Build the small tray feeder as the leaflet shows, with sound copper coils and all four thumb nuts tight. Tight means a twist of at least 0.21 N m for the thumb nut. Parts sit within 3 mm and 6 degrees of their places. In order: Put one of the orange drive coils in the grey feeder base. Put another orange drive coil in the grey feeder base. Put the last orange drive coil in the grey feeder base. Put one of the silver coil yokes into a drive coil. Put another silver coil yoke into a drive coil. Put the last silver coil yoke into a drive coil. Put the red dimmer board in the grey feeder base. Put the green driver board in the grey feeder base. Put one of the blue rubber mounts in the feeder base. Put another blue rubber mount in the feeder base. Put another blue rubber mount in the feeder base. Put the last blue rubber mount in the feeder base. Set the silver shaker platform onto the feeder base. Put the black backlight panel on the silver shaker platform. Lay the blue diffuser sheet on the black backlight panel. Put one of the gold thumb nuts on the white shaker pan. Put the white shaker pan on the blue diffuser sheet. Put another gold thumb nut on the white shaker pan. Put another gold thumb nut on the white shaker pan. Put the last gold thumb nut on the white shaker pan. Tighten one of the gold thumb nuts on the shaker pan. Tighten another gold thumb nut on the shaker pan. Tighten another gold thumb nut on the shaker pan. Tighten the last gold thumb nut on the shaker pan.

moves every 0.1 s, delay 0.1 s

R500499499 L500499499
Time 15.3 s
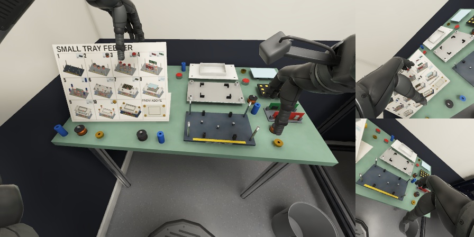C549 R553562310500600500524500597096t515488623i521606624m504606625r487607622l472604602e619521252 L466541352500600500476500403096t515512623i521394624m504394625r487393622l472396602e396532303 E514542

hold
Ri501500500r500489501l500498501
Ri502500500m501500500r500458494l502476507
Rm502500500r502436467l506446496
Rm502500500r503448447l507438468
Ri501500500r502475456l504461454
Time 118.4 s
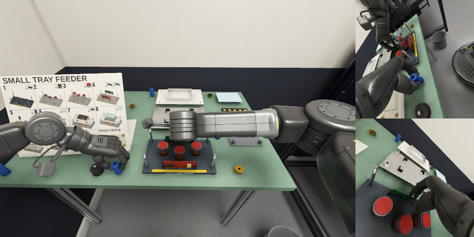C542 R503606347502599513513487598012t515532624i524559626m506560625r490543558l478542553e578553304 L450607314500600501403500475014t515468624i524437625m506439624r490457556l478458551e369551260 E501535

R518460504498497501500t500491500i500510500m500510500r500498506l501498505e517479493 L531463504
R532468507497497500500t500489500i500511500m500512500e529482488 L533462504
R543479510496497500500m500508500r500501503e537490484 L534463505
R549489512496497501500r500500502l500500502e540497481 L533470505
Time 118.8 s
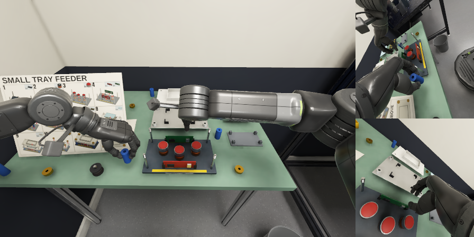C542 R512593349502600509510491599031t515524624i524570626m506570625r490540564l479539558e589547300 L462592317500600501403500475014t515468624i524437625m506439624r490457556l478458551e376544270 E501535

R551495512497497501500 L531479505
R551499512497497501500 L520496503
R548506511497497500500 L509510501
R538519509497497500500 L502511499
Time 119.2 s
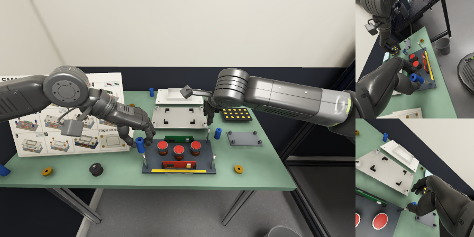C542 R532591354500600504505496600035t515522624i524571626m506572625r490540566l478539560e604548291 L472587318500600500403500475014t515468624i524437625m506439624r490457556l478458551e380541277 E501535

R527531507498497500500e516514488
R514534503498498500500 L499500499
R505529500499498500500
R500517499499499500500 Lt503486496i498509498
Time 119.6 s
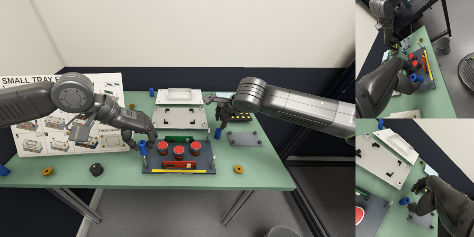C542 R542602357500600501502499600035t515522624i524571626m506572625r490540566l478539560e608553288 L472589319500600501403500475014t515468624i524437625m506439624r490457556l478458551e380542277 E501535

hold
R499499499
hold
R500499499
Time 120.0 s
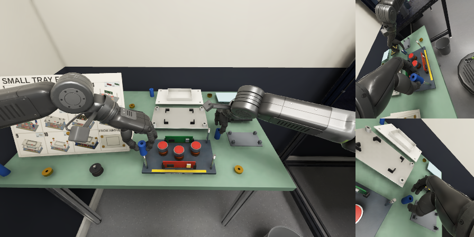C542 R542606357500600500501500600035t515522624i524571626m506572625r490540566l478539560e608555288 L472589319500600501403500475014t516468624i524437626m506440624r490457556l478458551e380542277 E501535

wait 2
R501499499
L500500499
R501499499
hold
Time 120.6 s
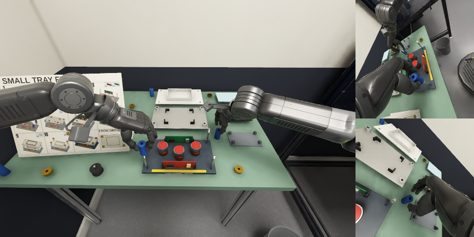C542 R542607357500600500501500600035t515522624i524571626m506572625r490540566l478539560e608555288 L472589319500600501403500475014t516468624i524437626m506440624r490457556l478458551e380542277 E501535

hold
R500512499t500503500i500496500m500497500 L498499499498500497500
R500524499t500505500i500494500m500495500 L496501499497500495500t501486496i499509497
R500523499t500505500i500494500 L497505500
R500512500t500504500i500494500m500495500 L499507500499501499500
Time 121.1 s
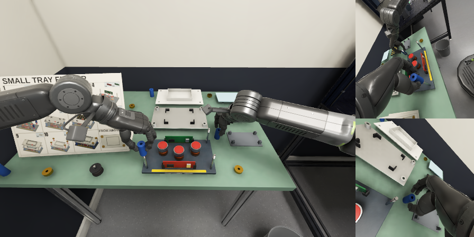C542 R542613357500600500501500600028t515525624i524567626m506568625r490540566l478539560e608559288 L471590319504600498403504474014t515468624i524438626m506440624r490457556l478458551e379544276 E501535

Rt500504500i500494500m500495500 L501505499
Ri500494500m500495500
Rt500504500i500493499m500495500
Rt500499500i500498499m500495500
